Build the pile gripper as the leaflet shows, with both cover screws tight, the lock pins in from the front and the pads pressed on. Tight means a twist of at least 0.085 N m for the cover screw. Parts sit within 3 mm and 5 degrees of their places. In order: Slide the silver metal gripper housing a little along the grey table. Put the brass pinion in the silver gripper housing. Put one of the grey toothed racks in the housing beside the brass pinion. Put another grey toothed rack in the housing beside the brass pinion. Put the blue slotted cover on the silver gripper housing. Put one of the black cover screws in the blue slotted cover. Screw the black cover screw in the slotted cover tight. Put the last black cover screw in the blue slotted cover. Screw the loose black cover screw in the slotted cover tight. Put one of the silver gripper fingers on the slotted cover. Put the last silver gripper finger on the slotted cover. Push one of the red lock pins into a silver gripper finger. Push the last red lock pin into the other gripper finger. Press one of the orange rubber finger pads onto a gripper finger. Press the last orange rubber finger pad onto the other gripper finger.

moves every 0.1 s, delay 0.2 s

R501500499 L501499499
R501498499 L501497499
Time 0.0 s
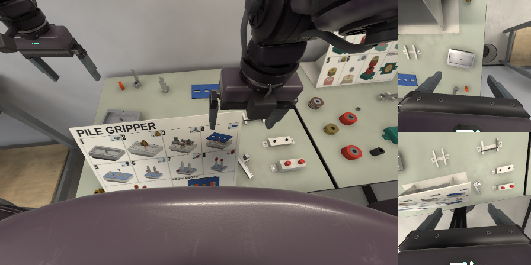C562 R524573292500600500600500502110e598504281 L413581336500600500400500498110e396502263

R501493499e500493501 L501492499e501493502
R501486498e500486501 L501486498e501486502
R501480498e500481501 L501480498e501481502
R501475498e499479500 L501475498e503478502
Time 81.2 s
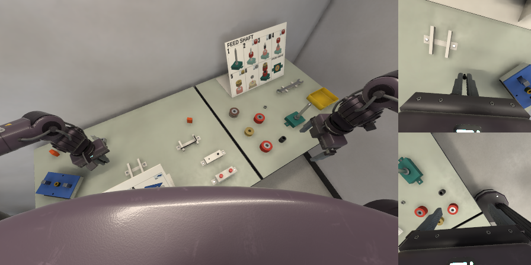C562 R606638311500600500501500400110e633550245 L394665300500600500426500433009e371554242

L446503484500476501500
L447503483500477501500
L449503483501478500500
L456502485501481500500
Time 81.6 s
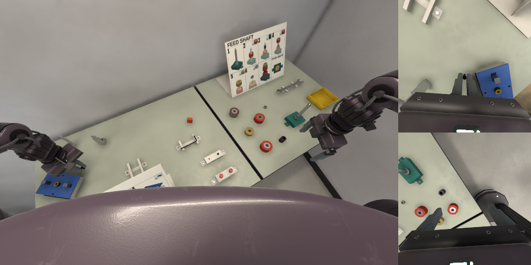C562 R606638311500600500501500400110e633550245 L370667293500600499456499410009e371552234

L467502488500485501500
L478503492500489501500
L487503496500494500500
L494502499500498500500
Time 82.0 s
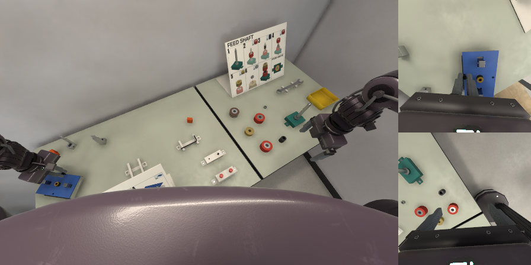C562 R606638311500600500501500400110e633550245 L355668288500600500478500402009e371551233

hold
L501499499
hold
hold
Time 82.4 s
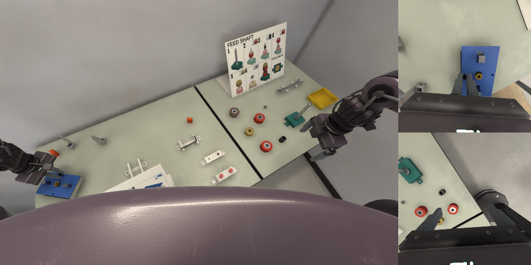C562 R606638311500600500501500400110e633550245 L353669288500600500480500402009e371551233

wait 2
L502499500500499500500
hold
L501499499500500500500
hold
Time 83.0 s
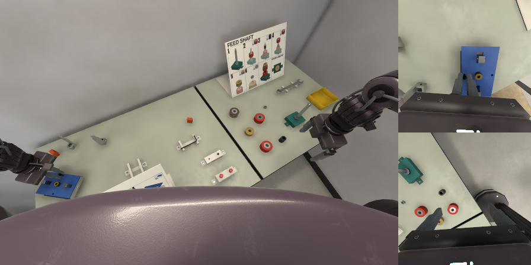C562 R606638311500600500501500400110e633550245 L353669288500600500481500402009e371551233

hold
L498501499
L496502500
L497502500
L499502500
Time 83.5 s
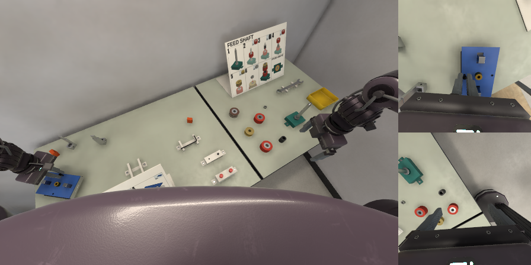C562 R606638311500600500501500400110e633550245 L352669288500600500481500402009e371551234

L500501499
L500501498
L500501498
L500501499
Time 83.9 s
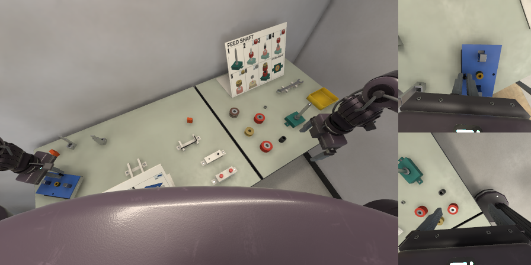C562 R606638311500600500501500400110e633550245 L352670288500600500481500402009e371552235

L500501500
hold
hold
hold
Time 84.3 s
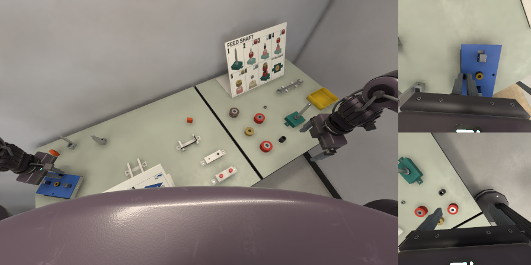C562 R606638311500600500501500400110e633550245 L352671288500600500481500402009e371552235

hold
L501499500
L500500500
L500502499
L500503499
L500502500
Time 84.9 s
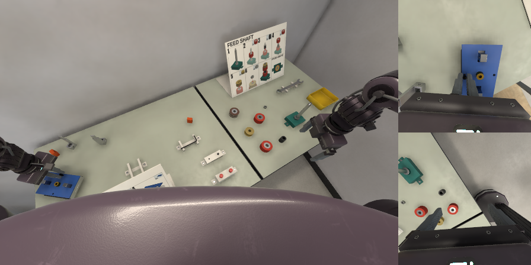C562 R606638311500600500501500400110e633550245 L351671288500600500481500402009e371552236

hold
hold
hold
L500500499
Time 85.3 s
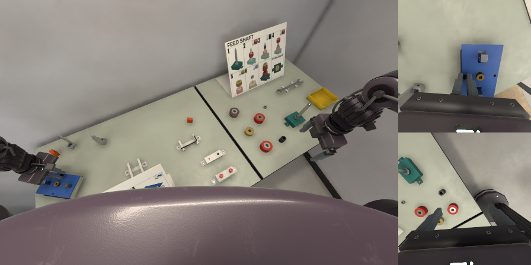C562 R606638311500600500501500400110e633550245 L351672288500600500481500402009e371553236

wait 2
L500500500500504500500
L499500499500522500500
L499500499501541500500
L500500500501549500500
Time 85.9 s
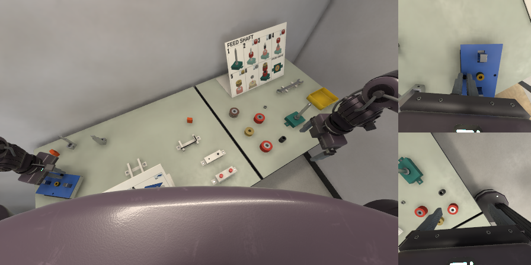C562 R606638311500600500501500400110e633550245 L351672288500600500467500406009e371553237

L500500500500551501500
L500500500500551501500
L500500500500551500500
L500500500500551500500
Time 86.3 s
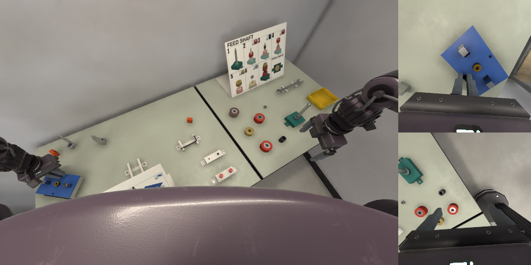C562 R606638311500600500501500400110e633550245 L351672288500600500411500454009e371553236

L500500500500551500500
L500500500500551500500
L500500500501551500500
L500500500501551500500
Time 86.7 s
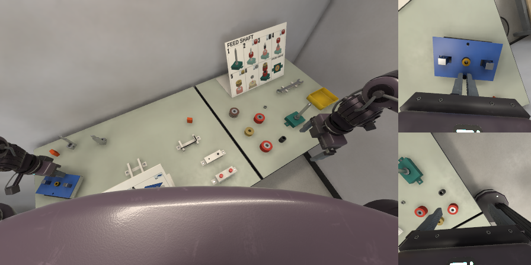C562 R606638311500600500501500400110e633550246 L351673288500600499405500530009e371553237

L500500500500552500500
L500500500500551500500
L499500500501551500500
L499500499501551500500
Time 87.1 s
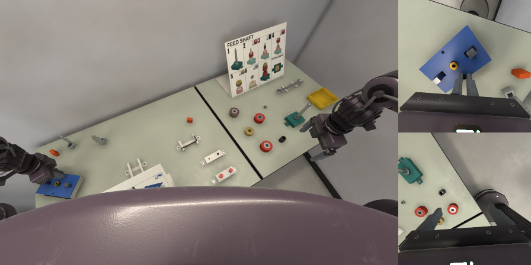C562 R606638311500600500501500400110e633550246 L351673289500600500453500588009e371553237

L500499499501551500500
L500499499500551500500
L500499500500551500500
L500499499501551500500
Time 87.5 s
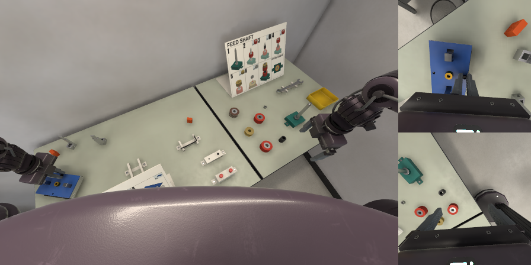C562 R606638311500600500501500400110e633550245 L351673288501600500528500596009e371553237

L500499499501551500500
L500499499500551500500
L500499499500551500500
L500499499501551500500
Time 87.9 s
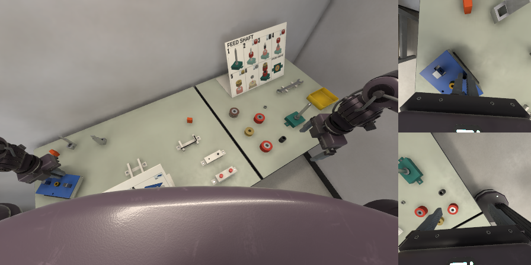C562 R606638311500600500501500400110e633550245 L351673288501600500587500549009e371553237

L500499499501548500500
L500499499500529500500
L500499499500510501500
hold
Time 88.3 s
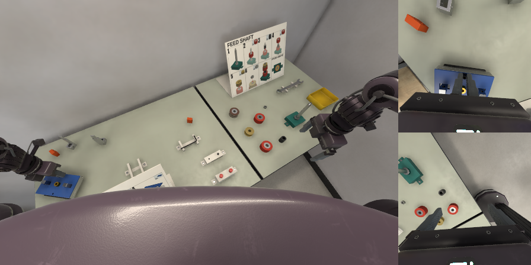C562 R606638311500600500501500400110e633550245 L351673288501600500599499487009e371552237

hold
L500499499500500500514
L500499499500501500513
hold
hold
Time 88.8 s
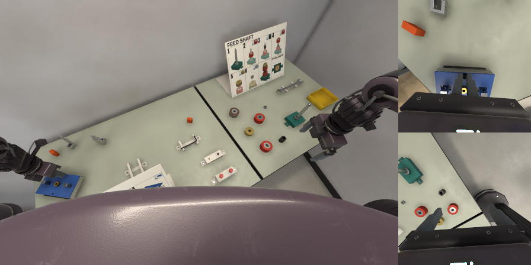C562 R606638311500600500501500400110e633550245 L351673288500600500599500485010e371552236

L500500499500499500500
L499501500500495500500
L500501500500478500500
L501500500500460500500
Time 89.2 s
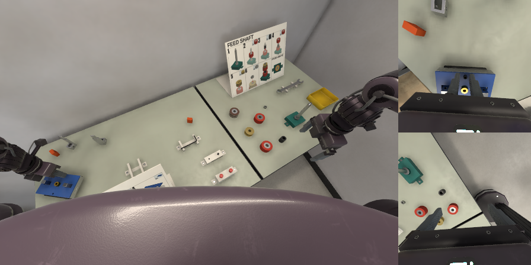C562 R606638311500600500501500400110e633550245 L351673289500600500599500488022e371553237

L501500499500451500500
L500500499500449500500
L500500499500449500500
L500499499500449500500
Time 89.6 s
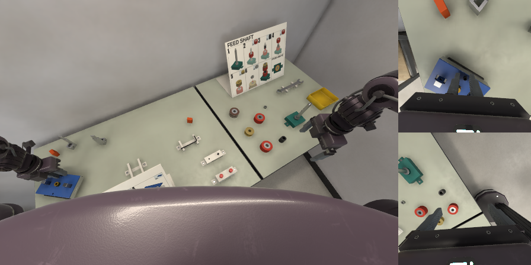C562 R606638311500600500501500400110e633550245 L351673289500600500585500553022e371553237

L500499499500449500500
L500499499500449501500
L500499499500449501500
L500499499500449500500
